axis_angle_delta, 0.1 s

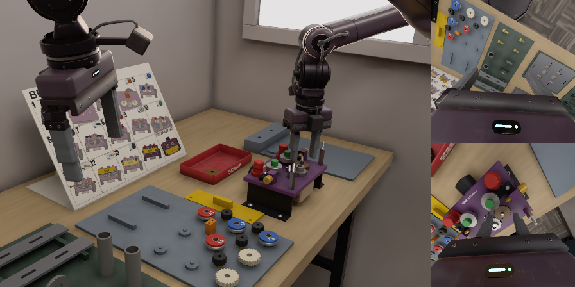R 470 -328 100, 0 0 -100, -57 -82 0, 45. L 523 285 304, -4 -14 -99, -36 93 -11, 110. Base. Camera 85 652 541, 51 -77 -38, -82 -57 3

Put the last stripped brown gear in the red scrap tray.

right position: 0.2 0.1 0.0
left position: 0.0 0.0 0.0
base: 0.0 0.0 0.0
